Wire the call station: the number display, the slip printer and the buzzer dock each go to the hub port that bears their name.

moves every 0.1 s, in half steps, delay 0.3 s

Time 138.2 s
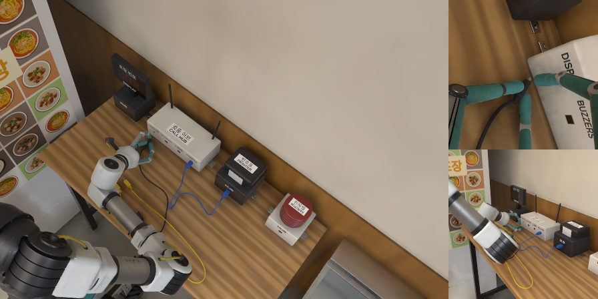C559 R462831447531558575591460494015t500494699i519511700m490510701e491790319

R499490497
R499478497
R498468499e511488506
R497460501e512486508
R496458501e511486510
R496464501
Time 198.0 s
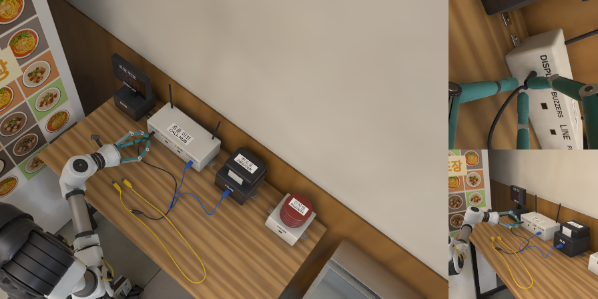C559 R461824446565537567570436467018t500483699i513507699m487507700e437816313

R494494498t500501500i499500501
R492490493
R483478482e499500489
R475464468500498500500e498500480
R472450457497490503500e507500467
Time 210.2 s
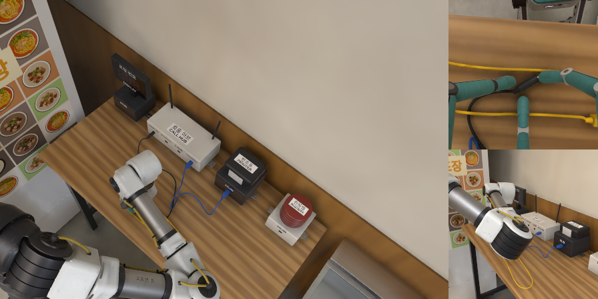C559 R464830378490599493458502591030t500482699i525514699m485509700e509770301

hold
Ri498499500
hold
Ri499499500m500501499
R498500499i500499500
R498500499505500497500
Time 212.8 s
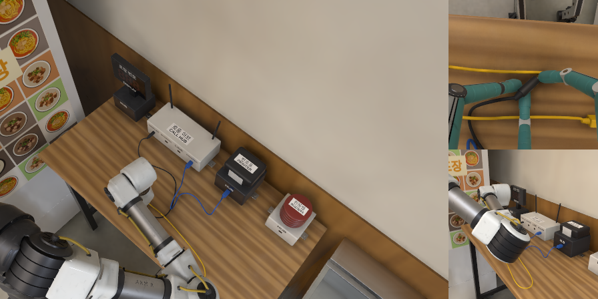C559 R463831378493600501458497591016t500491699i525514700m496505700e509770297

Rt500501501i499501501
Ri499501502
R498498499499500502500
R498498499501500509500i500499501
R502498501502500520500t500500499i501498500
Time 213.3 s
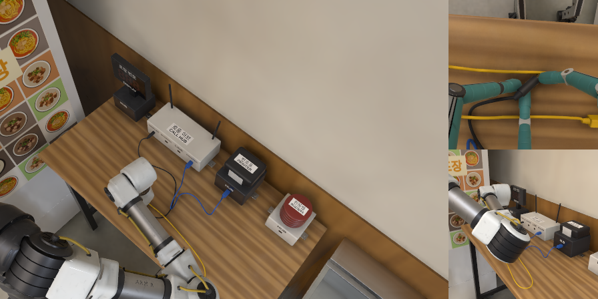C559 R463831378493600500459497591016t500491699i525515699m497504700e509770297

R504498499503498528500i501497499
R507496498503498535500t500501498i500499499
R510496497503498541500t500501500
R511494498504498544500i499501500m501500500
R511494498505498548500t500500501
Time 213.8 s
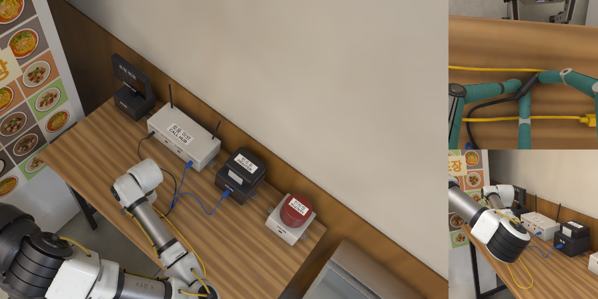C559 R463831378485599501459493591015t500491699i525514700m497504700e510768294

R511496499505500548500
R511498499504500550500
R508500501504500550500
R510502501507498549500
R508502501506498544500
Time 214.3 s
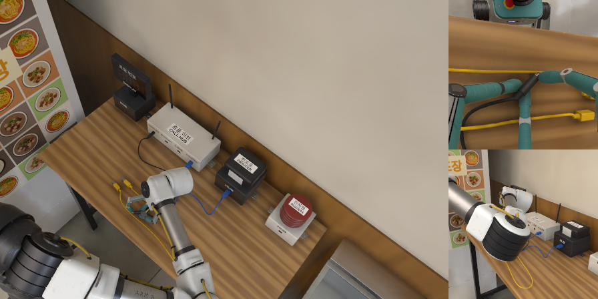C559 R463830377455589503462478590015t500491699i525515700m498504700e512760285

R504500501504500531500
R500498500501500515500
hold
hold
hold
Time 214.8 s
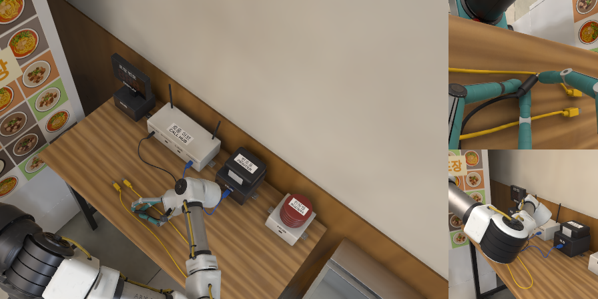C559 R464829378428569506472463588015t500491700i525514700m498504700e511761284

Rt500498500i486492500m495501500
R498498499m493501500
Rt500498500i486492500
Ri490494499
Ri487491498
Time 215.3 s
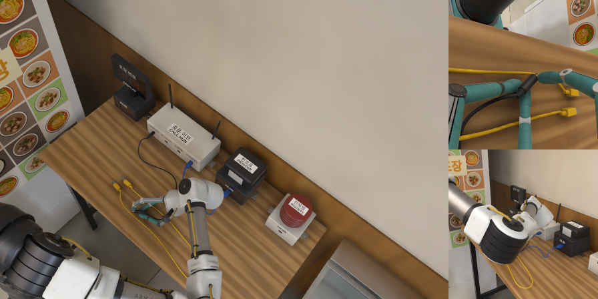C559 R464829378427568505472463588013t500491700i522513700m497504700e511761284

Rt500502499i486489497
Rt500505498i487488495
Rt500509497i491488494
Rt500514496i499489495
Rt500505499i507502500
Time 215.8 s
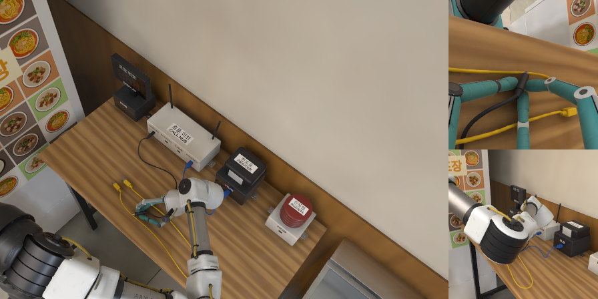C559 R464829378427568505472463588008t500485700i505505701m491505700e511761284

Rt500501500i508504502m500500499
Rt500499501i507504503
Rt500498500
Rt500498500
Rt500499500
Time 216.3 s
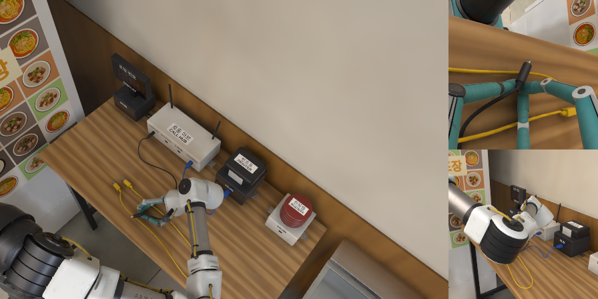C559 R464829378427568505472463588002t500491699i503502697m491505700e511761284

hold
hold
Ri514508500
Ri515509501
Ri515509501
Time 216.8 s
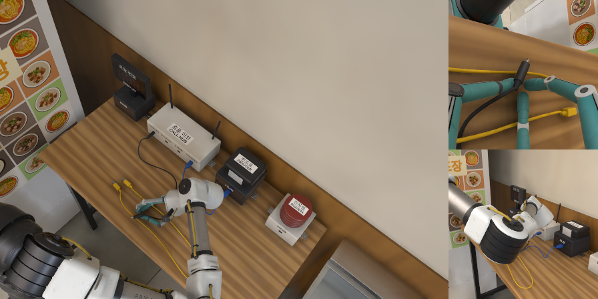C559 R464829378427568505472463588007t500489699i507504699m490506699e511761284

Ri517510500
Ri517510499
Ri515509499
hold
hold
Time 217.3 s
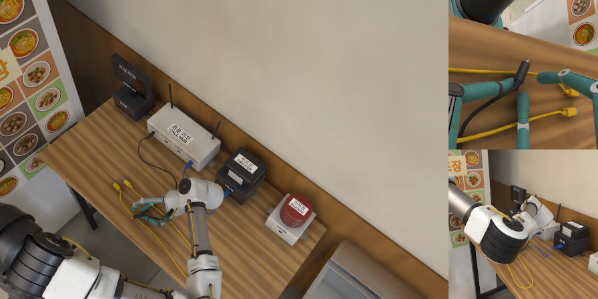C559 R464829378427568505472463588025t500489699i530517700m490506699e511761284

hold
R496496499496496488500
R496494499493492478500
R496492499489490469500
R496492499488488466500
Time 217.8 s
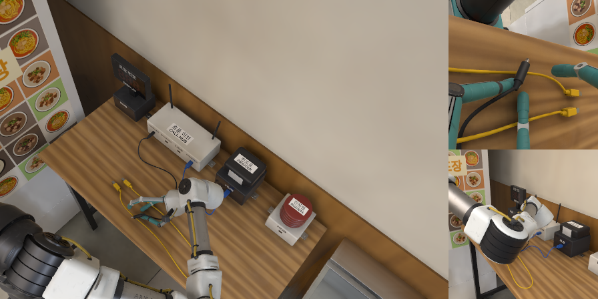C559 R464829378427568505472463589033t500489699i541524699m490506699e511761284

R496492499489488465500
R496494499489488465500
R496494499487488464500
R494494500488490466500
R496494501491494476500
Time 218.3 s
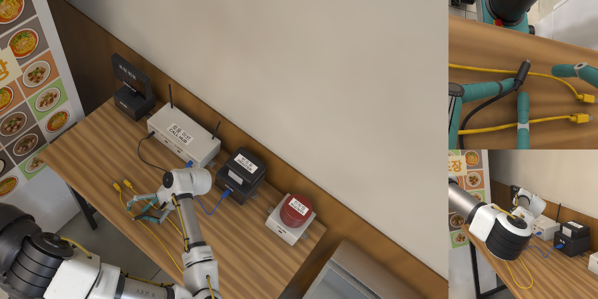C559 R465829376446584493457479588033t500489699i541524699m490506699e512762290

R496496499496496486500
hold
hold
hold
Rt500494500i494496500m494503500
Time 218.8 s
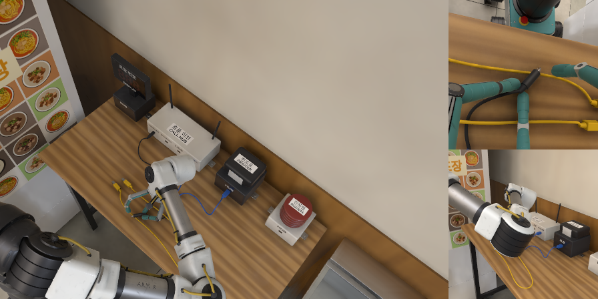C559 R465829376460590486451491587033t500489699i541524699m490506699e512764296

hold
Rt500495500i495497500
hold
hold
hold
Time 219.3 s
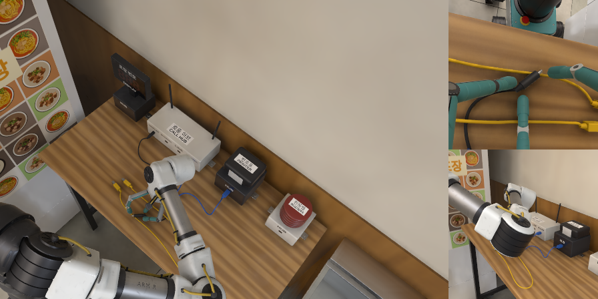C559 R465829376460591486451491586037t500483699i536520699m485508699e512764296

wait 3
R498494499
R498490499501500498500
R496488499506494489500
R494490498512488477500
R491492497515482467500
R491494497517480463500
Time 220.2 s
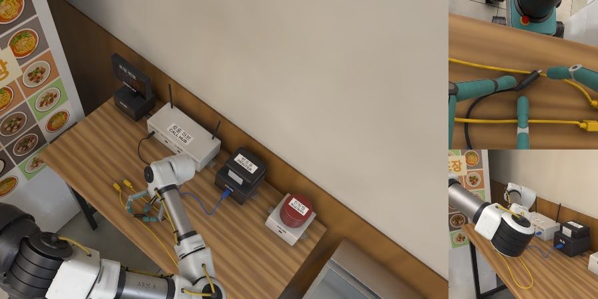C559 R466829376461591487450491586037t500482699i535520699m484509699e512764296

R491494497518480464500
R491494497518480466500
R491494497513486475500
hold
R496498499
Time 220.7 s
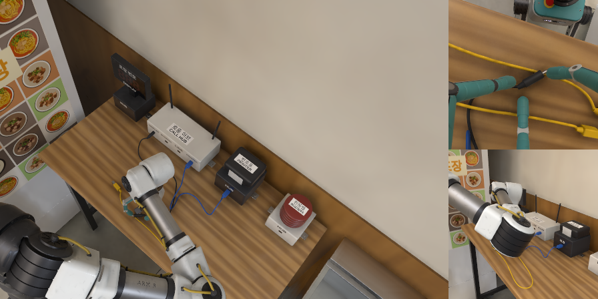C559 R466828376483598494438495579037t500482699i535520699m484509699e512764296

hold
hold
hold
hold
R500502500501506504500
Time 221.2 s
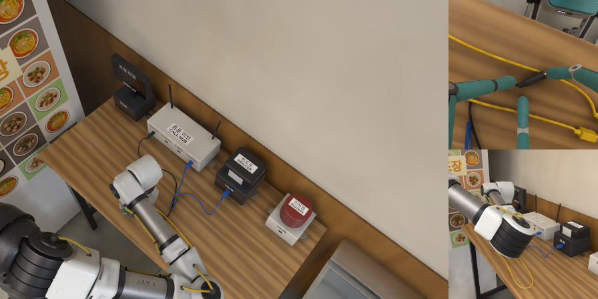C559 R466828376492600497434497576037t500482699i535520699m484509699e512766297

R502506501499514508500
R503508499499516508500
R501508498500512506500
R499506497499508504500
R495506496499504502500
R492506497
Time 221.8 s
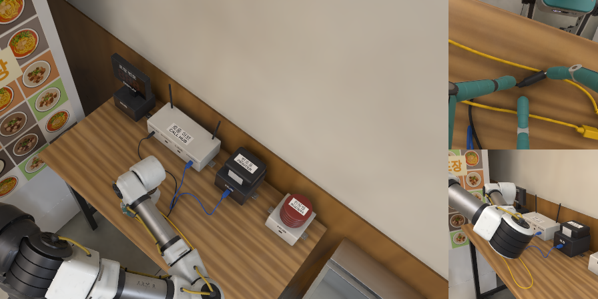C559 R466829376488599497439495579037t500482699i535520699m484509699e512765295

R492506497
hold
hold
hold
Rm501501500
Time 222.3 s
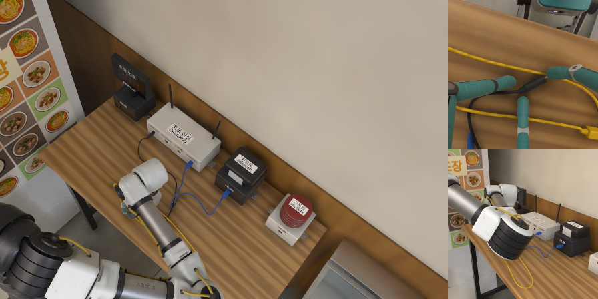C559 R466831375486599497442494581037t500482699i535520699m484509699e511765294

R496498499
R496494501501504498500m501501501
R497490501501510496500
R499490504500516494500
R498492506500520494500m500499499
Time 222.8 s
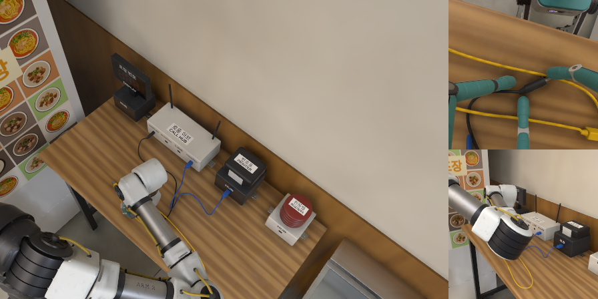C559 R466831375487599497442494581037t500482699i535520699m485509699e511765294

R500496506500516494500
R503500503
R506502500m499500500
R511502499
R513500500
